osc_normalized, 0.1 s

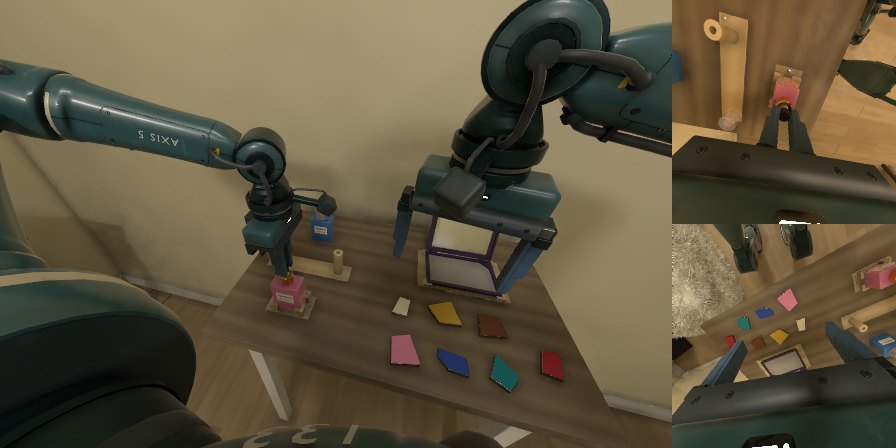R 352 14 1016, 0 0 -100, 0 100 0, 110. L 333 269 902, 0 -1 -100, -97 -22 0, 14. Base. Camera 106 40 1230, 71 37 -60, 47 -88 0

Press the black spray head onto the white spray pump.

[0.000, 0.000, 0.000, 0.000, 0.000, 0.000, -1.00, 0.000, -0.004, -0.005, 0.000, 0.000, 0.000, 0.89, 0.000, 0.000, 0.000]
